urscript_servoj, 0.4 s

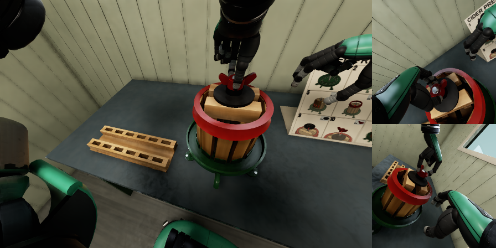R joints 84 59 -50 106 112 -65 -29, 521 -124 278, 10 29 -95, 31 90 31, 61, tips 15 9 124, 24 85 126, 6 85 126, -10 40 66, -21 39 60. L joints 139 35 -96 116 86 -90 89, 473 49 307, 0 1 -100, -99 -16 0, 26, tips 18 -24 124, 25 -66 125, 6 -64 125, -10 -42 56, -22 -42 51. Torso joints 165. Base. Camera 178 36 465, 59 32 -74, 38 -92 -9
servoj([1.4654, 1.0309, -0.8799, 1.8425, 1.9517, -1.1423, -0.4998]) # right
rq_move(94) # right
set_thumb([0.015, 0.009, 0.124]) # right
set_index([0.024, 0.085, 0.126]) # right
set_middle([0.006, 0.085, 0.126]) # right
set_ring([-0.010, 0.040, 0.066]) # right
set_little([-0.021, 0.039, 0.060]) # right
servoj([2.4246, 0.6068, -1.6718, 2.0256, 1.4925, -1.5789, 1.5501]) # left
rq_move(186) # left
set_thumb([0.018, -0.024, 0.124]) # left
set_index([0.025, -0.066, 0.125]) # left
set_middle([0.006, -0.064, 0.125]) # left
set_ring([-0.010, -0.042, 0.056]) # left
set_little([-0.022, -0.042, 0.051]) # left
set_torso([0.165])
set_base([0.000, 0.000, 0.0000])

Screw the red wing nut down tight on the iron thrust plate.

servoj([1.4659, 1.0301, -0.8804, 1.8427, 1.9508, -1.1423, -0.4987]) # right
rq_move(92) # right
set_thumb([0.015, 0.008, 0.124]) # right
set_little([-0.021, 0.039, 0.059]) # right
servoj([2.4255, 0.5958, -1.6737, 2.0175, 1.4974, -1.5930, 1.5628]) # left
rq_move(226) # left
set_thumb([0.012, -0.064, 0.107]) # left
set_index([0.021, -0.045, 0.117]) # left
set_middle([0.006, -0.044, 0.116]) # left
set_base([0.000, 0.000, -0.0002])
